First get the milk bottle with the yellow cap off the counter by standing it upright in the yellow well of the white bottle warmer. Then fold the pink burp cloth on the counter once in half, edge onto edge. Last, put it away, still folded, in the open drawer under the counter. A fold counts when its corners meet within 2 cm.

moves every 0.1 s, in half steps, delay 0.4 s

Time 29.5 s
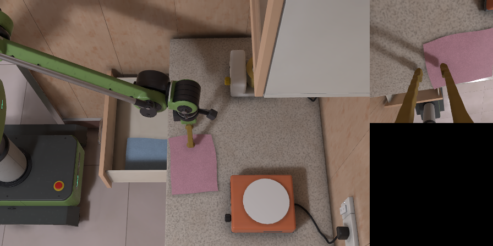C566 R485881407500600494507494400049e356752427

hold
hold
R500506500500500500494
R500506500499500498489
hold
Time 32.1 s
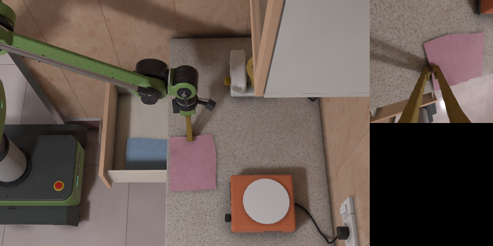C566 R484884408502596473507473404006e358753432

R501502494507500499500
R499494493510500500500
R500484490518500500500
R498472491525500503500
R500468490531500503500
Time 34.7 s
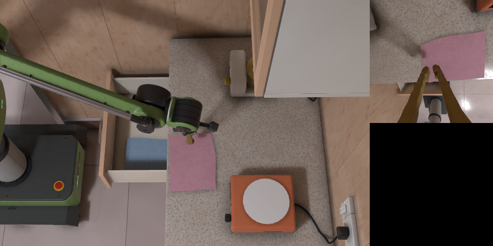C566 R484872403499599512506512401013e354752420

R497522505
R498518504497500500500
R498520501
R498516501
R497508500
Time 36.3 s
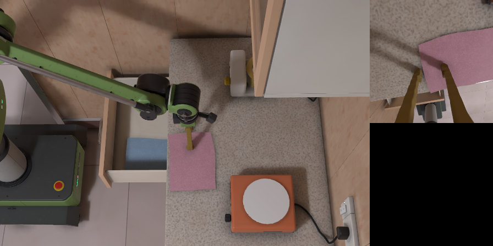C566 R484884407500600495505495400048e358754426

hold
R498504501500500500500
hold
hold
R499504498500500500495
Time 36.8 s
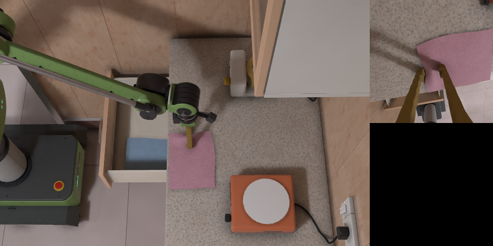C566 R484884407501600493505493400037e358753426

R499504498500500500490
hold
R499504498498500501490
R499504498497500500490
R498504501499500498490
hold
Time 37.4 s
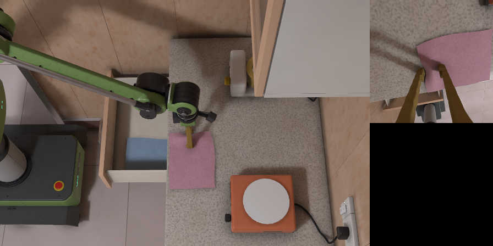C566 R484884407501600493505493400037e358753427

R498504501500500500493
hold
R498504501500500500494
hold
R498506501500500500497
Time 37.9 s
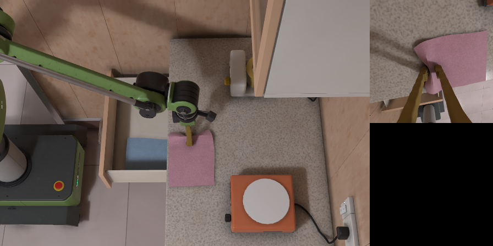C566 R484884407501600491505491401018e357753427

hold
R500504503498500501500
hold
hold
R498504501502500499490
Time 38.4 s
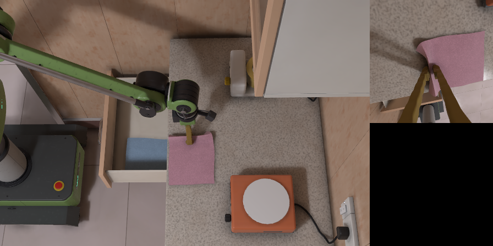C566 R484884406501599489505489401006e357753427

R498504501504500499500
R499496498510500500500
R499486493514500501500
R499474486521500501500
R498464478526500500500
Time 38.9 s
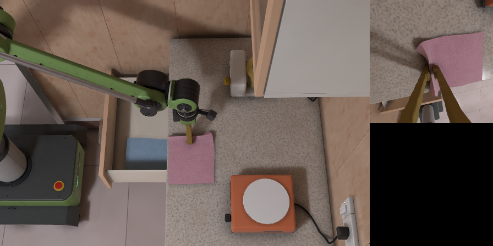C566 R484884406501599488505488401004e358753428

R498464476530502502500
R500468474531500500500
R500474474528500500500
R498476478524500501500
R499484486518500500500
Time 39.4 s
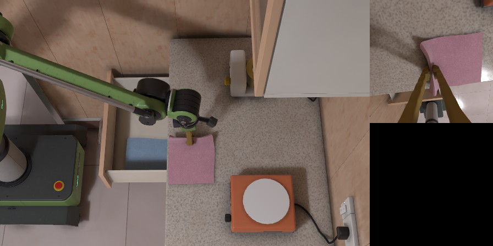C566 R484880404500600503505503400004e356753423

R498488488513500500500
hold
hold
hold
hold
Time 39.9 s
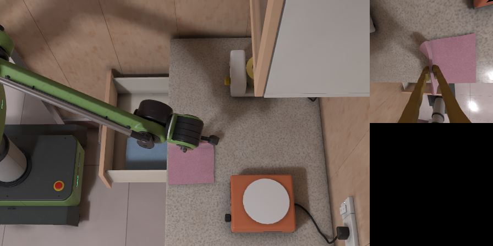C566 R484874398499597526504526403004e357755415

R499498498
hold
hold
R499498498
hold
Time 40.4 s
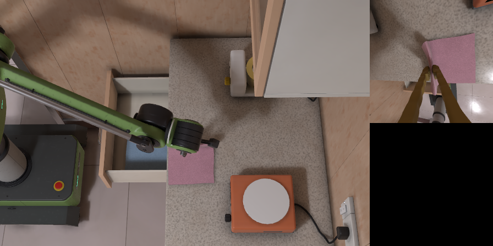C566 R485873397499596528505528404004e357755414

hold
R497498497
R498498491507500499500
R497498484516500500500
R497498471524502501500
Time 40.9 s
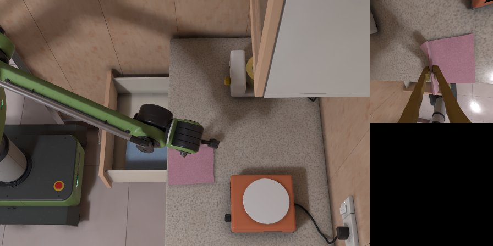C566 R485873397499596528505528404004e357755414

R497500464530502502500
R497502458533502502500
R498502460531502500500
R499508457531500500500
R499512457531500500500
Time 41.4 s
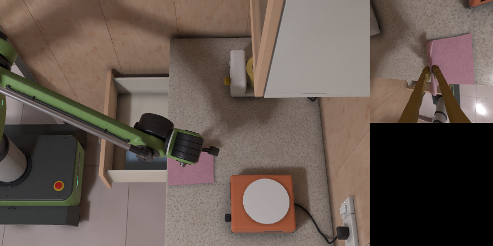C566 R484873394499593537504537407004e358758410

R500514459526500500500
R499512467521500501500
R498512476516500500500
R499510480511500501500
R498504488
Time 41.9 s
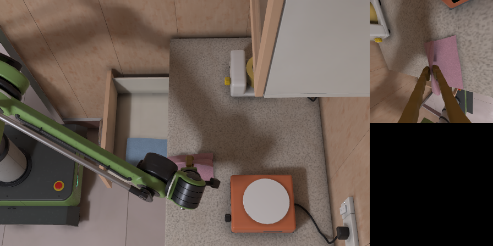C566 R484875382498579561502561421004e364769396

hold
hold
hold
hold
hold
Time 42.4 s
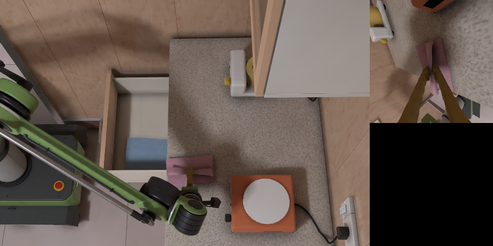C566 R485879376498570571502571430004e368777389

R498496501
hold
R500498503
R498498501
hold
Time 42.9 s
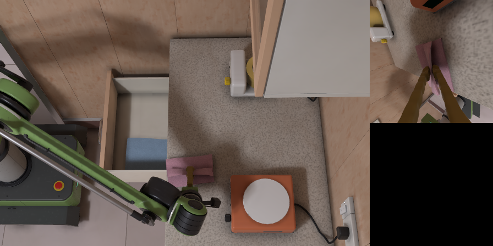C566 R485879376498571571502571429004e368777389

hold
hold
R499498498500496500500
R497500500500492500500
R498500501502490499500
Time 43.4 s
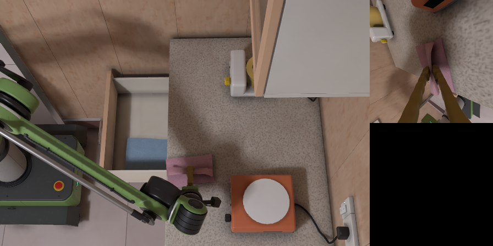C566 R485878377498571571502571429004e368777389

R497500500500490500500
R497500500500490500500
hold
R497498500500496500500
hold
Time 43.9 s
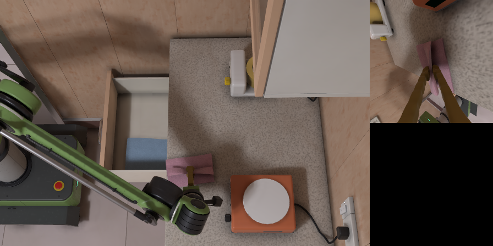C566 R485879377495570571505571430004e369779389

hold
hold
hold
R498496501500500500512
R498492504499500498524
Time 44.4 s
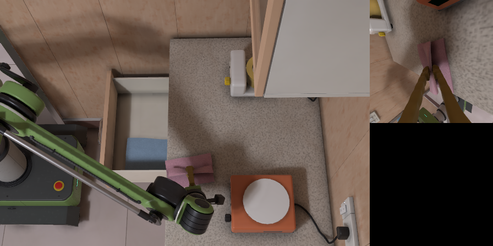C566 R484879377491570570509571430004e371781389

R498490507
R498488510500500500524
R498488510
R496486508
R498486494
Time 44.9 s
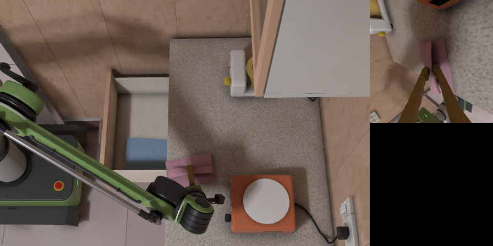C566 R484879377491571570509571430012e370780389

R502488480
R503490472
R503488472
R501486473
R501486476499500498524
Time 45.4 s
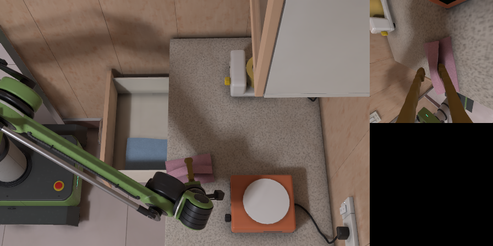C566 R484876379491571570509571430036e370778390

R500490482493500498500
R498494488487500497500
R498496494479500496500
R499496493472500497500
R499494493466500497500
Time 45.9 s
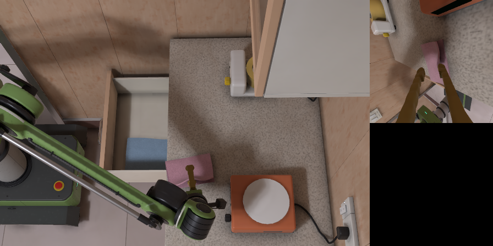C566 R485873371491571570509571430036e370781387

R499496493465498495500
R499494493464498493500
R499494493462498495500
R498494491463500496500
R498494491465500495500
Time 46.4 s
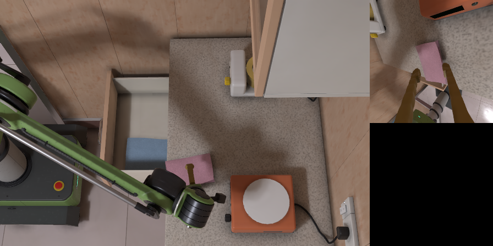C566 R486873369493584554511555417060e367773392

R499494493465498495500
R498492494468498495500
R498494494473498496500
R498494494479500496500
R497494497483500498500
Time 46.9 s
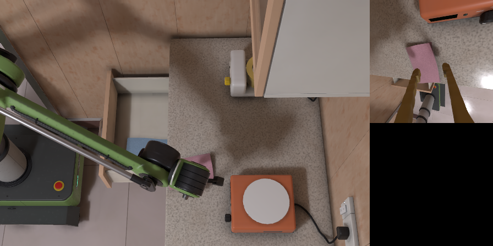C566 R486872367497597525514525404060e361763401

R499496498489500499500
hold
hold
hold
hold
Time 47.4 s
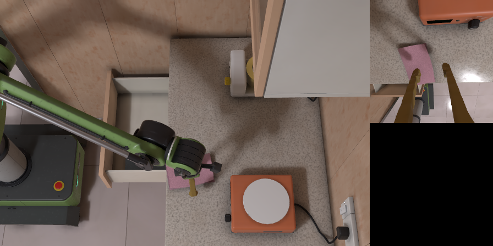C566 R486871366500600503515503401060e357757408

R499506498e531540493
R497520500e531554493
R498530501e529562494
R498524501e530558496
R499510498
hold
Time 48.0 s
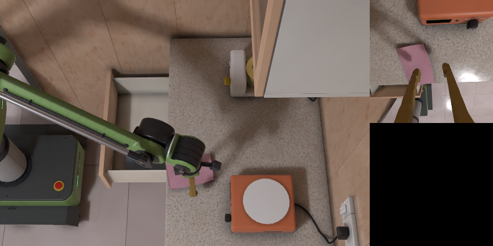C566 R486872365500600501515501401060e357757408

hold
hold
hold
R503502500500494500500
R506508501500488500500
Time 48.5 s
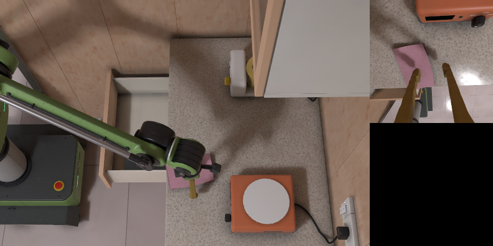C566 R486877365500600501515501401060e357763408

R506512501500484500500
R504512502499484498500
R504514502
R503518500500496500500
R502520499
R500518500
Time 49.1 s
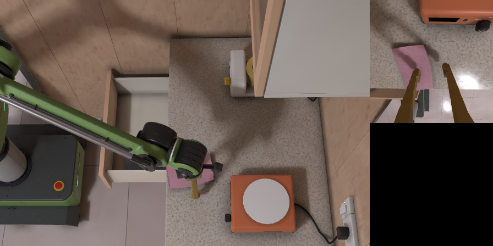C566 R487879365500600501523501403060e359764408

hold
hold
R498504501
R495504504499508498500
R490502510499518498500
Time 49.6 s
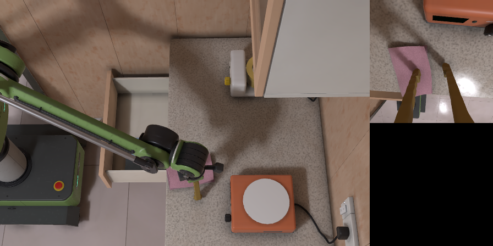C566 R488883366500600501527501404060e361766408

R485502517497526500500
R482504522498534501500
R480502526498538501500
R479502528499538498500
R479502528499538498500
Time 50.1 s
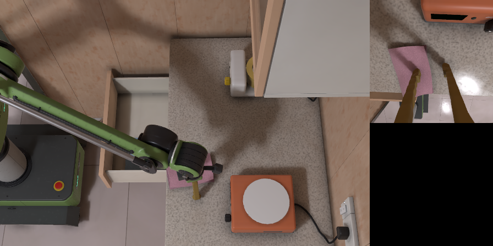C566 R487883366500600501521501402059e360765408

R480502526498538501500
R482504528498538501500
R480502529498538501500
R480502529498540501500
R480504532498540501500
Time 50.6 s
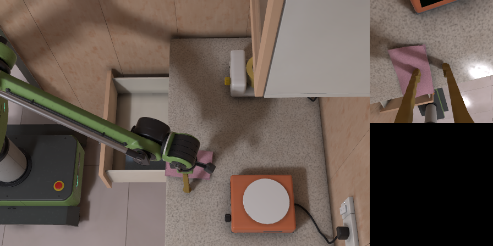C566 R482883373501600501489501401059e356761411

R480502532500538500500
R481502531500538500500
R481504531498538501500
R481502534498538501500
R482502535498538501500
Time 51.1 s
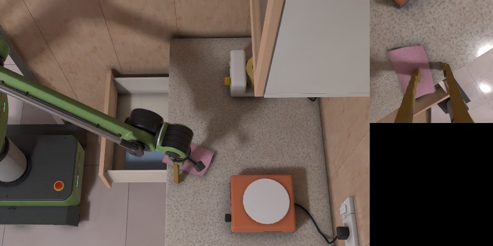C566 R477883380500600500455501411060e352757415

R484504534498538501500
R484502534500538503500
R484502534501538502500
R483504537501538502500
R483502537498538501500
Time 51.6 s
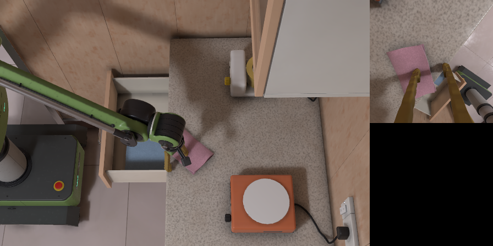C566 R473883388501600500427501432060e348753418

R486502537500538503500
R486502537500538503500
R488504536500538503500
R488502536501536502500
R490502532501532502500
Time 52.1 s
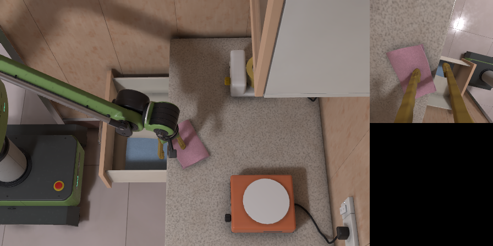C566 R469883397501600500408501461060e345751422

R490502529501528502500
R494504518500516503500
hold
hold
R497502503501500502500
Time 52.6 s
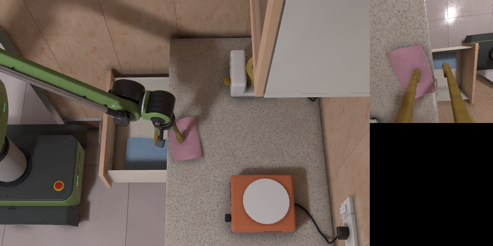C566 R466883405501600500400501494060e343749426

hold
R493506501500500490500
R487512500500500474500
R478514502501500466500
R474516500499500464500
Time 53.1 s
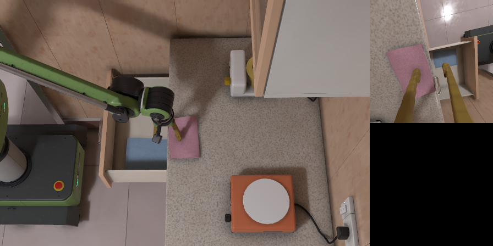C566 R466883408501600500400501501060e342748426

R474516500499500464500
R476516502500500462500
R484516500498500463500
R492516499499500464500
R502516499499500464500
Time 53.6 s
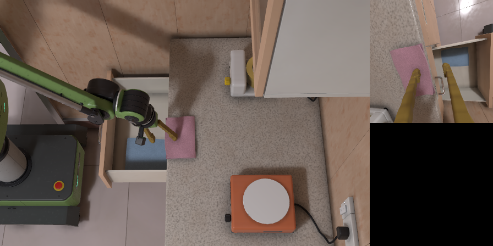C566 R462886408527596499404527501061e332743427

R502514499499500464500
R503514500499500464500
R503512500499500464500
R504512499499500464500
R504510499501498466500
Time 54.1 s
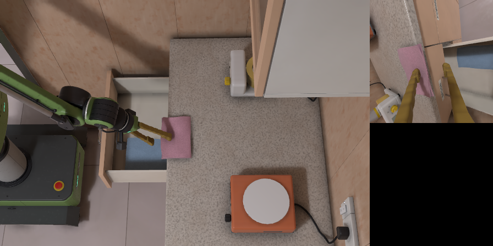C566 R460889408560580499420560501061e325740427

R506510501499498464500
R506508501499500464485
R504500499499500477500
R504490499500500490472
R504484499
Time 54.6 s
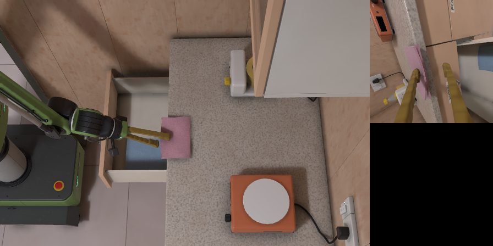C566 R462891408584555499445584500061e335744424

R504484499501500502468
R503484500
R504486499498500501472
R504488499
R503488500501500502479
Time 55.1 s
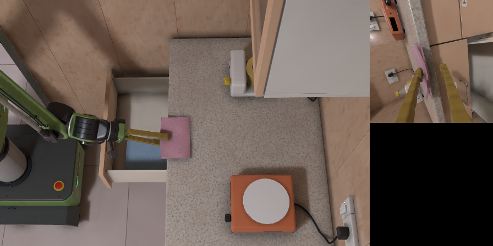C566 R463889408591541499459591500041e343750422

R500492500
R494496499
hold
R494498499
hold
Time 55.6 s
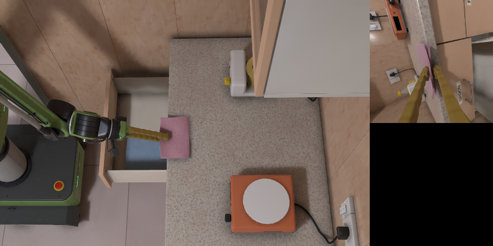C566 R465885408591542498458591501006e339747423

R496496498
hold
hold
hold
hold
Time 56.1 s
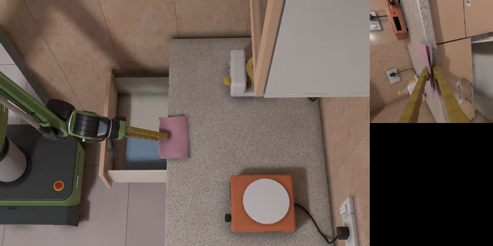C566 R465885408591542499458591501005e338746423

hold
R497498500
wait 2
R496490501499498506500
R493478504500498513500
R485464507499500521500
R482458512500500528500
R477458519500498531500
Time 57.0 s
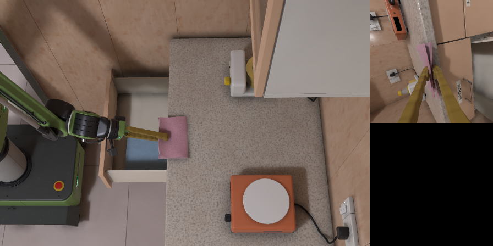C566 R464885408590543499457590501005e337746423

R476464525498494533500
R475474533496484527500
R474484537495472519500
R473494543494466515500
R471498547494464515500
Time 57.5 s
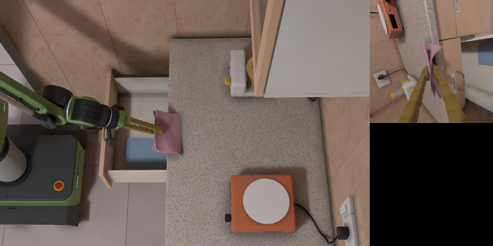C566 R460876411578563500437578499005e318737428

R469502551494464515500
R469504551494466515500
R472506551493466516500
R472506551493464516500
R472506548494464518500
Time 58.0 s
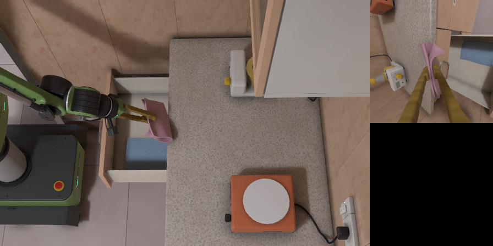C566 R453874422564576514427565477005e308734431

R474510547495466517500
R475514546494466515500
R477516545493464516500
R478522546493464516500
R481530552493464514500
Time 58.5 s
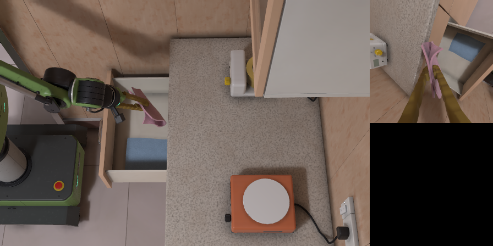C566 R446876436545585526430552451005e307733432

R483542558494464508500
R485554564493464504500
R491568562493462504500
R496574558491462505500
R500578557491462505500
